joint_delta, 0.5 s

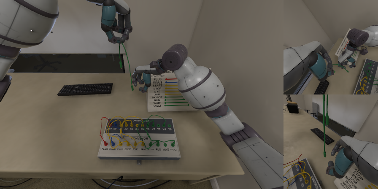R joints 73 28 -35 117 61 -86 32, 653 20 246, -20 31 -93, 83 56 0, 12, tips 24 35 134, 26 82 136, 9 54 93. L joints 108 39 -44 117 77 -99 33, 644 81 487, -1 0 -100, -82 58 0, 0, tips 24 -49 134, 28 -65 136, 9 -56 78. Torso joints 414. Base. Head 0 45. Camera 225 0 629, 71 0 -71, 0 -100 0

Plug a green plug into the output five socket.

R500500500500500500500501t500500499i500500500m500500500 Lt501495497i501505497m500500500 B493502501
